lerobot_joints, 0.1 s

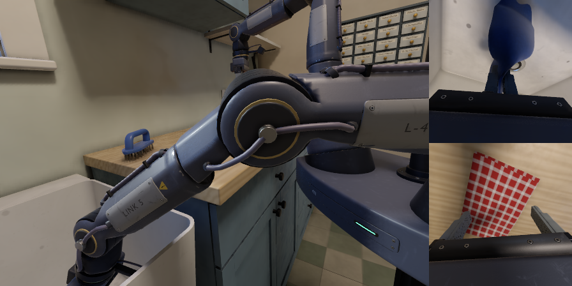R joints 42 -9 -13 89 -13 83 -26, 197 -540 1117, 0 0 -100, 51 86 0, 110. L joints -17 93 -8 37 -17 33 7, 705 -38 693, 38 -14 -91, 35 94 0, 8. Torso joints 501. Camera 474 313 1095, -15 -96 -23, -98 17 -8
{"right_j1.pos": 42.4, "right_j2.pos": -8.9, "right_j3.pos": -13.1, "right_j4.pos": 89.4, "right_j5.pos": -13.2, "right_j6.pos": 82.6, "right_j7.pos": -25.5, "right_grip.pos": 100, "left_j1.pos": -16.5, "left_j2.pos": 93.2, "left_j3.pos": -7.6, "left_j4.pos": 37.0, "left_j5.pos": -17.2, "left_j6.pos": 32.5, "left_j7.pos": 6.7, "left_grip.pos": 7, "t1.pos": 500.8}

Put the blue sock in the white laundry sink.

{"right_j1.pos": 42.4, "right_j2.pos": -8.9, "right_j3.pos": -13.1, "right_j4.pos": 89.4, "right_j5.pos": -13.2, "right_j6.pos": 82.6, "right_j7.pos": -25.5, "right_grip.pos": 100, "left_j1.pos": -16.5, "left_j2.pos": 93.3, "left_j3.pos": -7.6, "left_j4.pos": 36.8, "left_j5.pos": -17.2, "left_j6.pos": 32.7, "left_j7.pos": 6.7, "left_grip.pos": 44, "t1.pos": 500.8}
